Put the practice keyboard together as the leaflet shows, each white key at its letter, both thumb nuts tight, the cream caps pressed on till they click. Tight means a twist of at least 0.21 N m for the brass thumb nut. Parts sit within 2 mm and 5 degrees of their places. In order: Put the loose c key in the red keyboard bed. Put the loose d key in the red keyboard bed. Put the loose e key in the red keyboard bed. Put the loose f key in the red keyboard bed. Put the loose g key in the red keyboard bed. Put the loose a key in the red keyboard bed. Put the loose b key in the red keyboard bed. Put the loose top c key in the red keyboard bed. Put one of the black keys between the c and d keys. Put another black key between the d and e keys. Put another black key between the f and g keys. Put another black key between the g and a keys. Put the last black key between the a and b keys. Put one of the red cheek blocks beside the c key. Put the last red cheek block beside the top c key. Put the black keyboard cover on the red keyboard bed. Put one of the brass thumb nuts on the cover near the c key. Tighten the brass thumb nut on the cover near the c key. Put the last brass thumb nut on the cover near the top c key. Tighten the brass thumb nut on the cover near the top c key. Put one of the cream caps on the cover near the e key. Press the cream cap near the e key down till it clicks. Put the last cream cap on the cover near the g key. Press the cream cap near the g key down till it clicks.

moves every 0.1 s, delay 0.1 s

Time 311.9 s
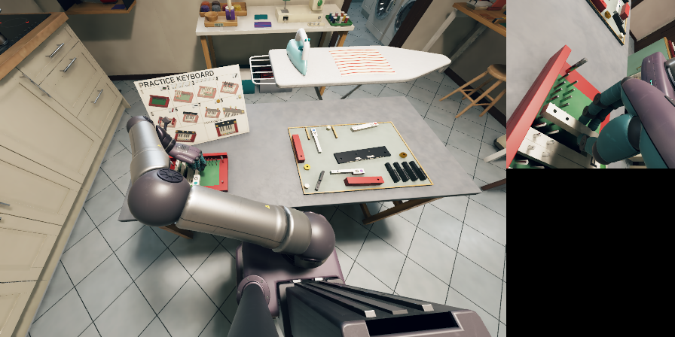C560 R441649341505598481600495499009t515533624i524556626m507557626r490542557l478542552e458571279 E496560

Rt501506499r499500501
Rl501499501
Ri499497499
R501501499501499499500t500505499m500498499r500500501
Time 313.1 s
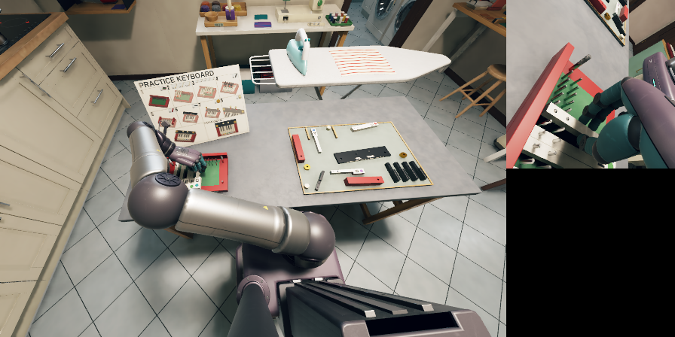C560 R441653341508598483600491499009t515533624i524556625m506558626r490541562l478540556e456574278 E496560

R498499499500497501500t500498500i500501500m500501500l499500500
R497499499500496501500t500496500i500503500m500503500l500500501
Rt500496500
R499495500t500499500m500502500
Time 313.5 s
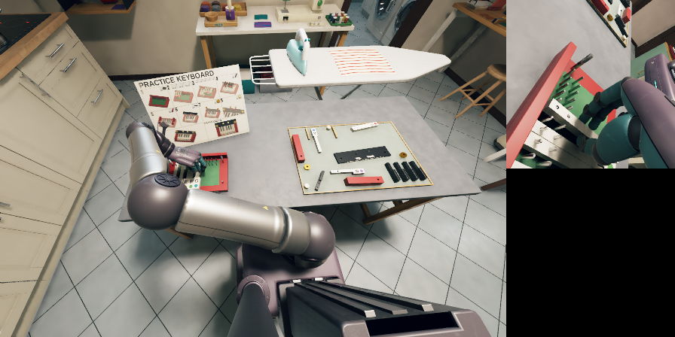C559 R440653341508598483600492502014t515530624i524559626m506560626r490541561l478540556e456574278 E496560

R501490500
R501486500
R501485500
R498489502500499502500i500502500m500502500r500500502l500500501
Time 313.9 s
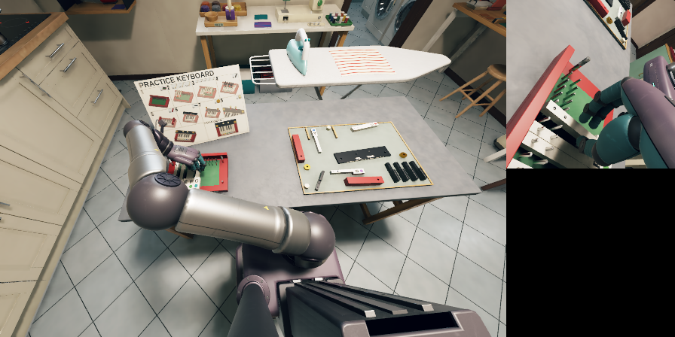C560 R440650341508598484600492503015t515530624i524560626m506561626r490541561l478540556e457572278 E496560

R495494505499499504500t500501500r500499503l500500502
R492499508499498506500r500499503
R491501509499498506500r500500502l501500502
R494503507500498505500t500501500r500500502
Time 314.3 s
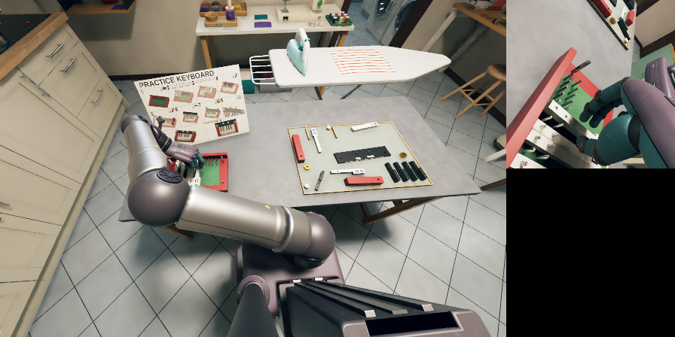C560 R438648343504598483600497505017t515531624i524562626m506563626r490540564l478540558e458571279 E496560

R497506504
R499507501
R500508500
R501507499
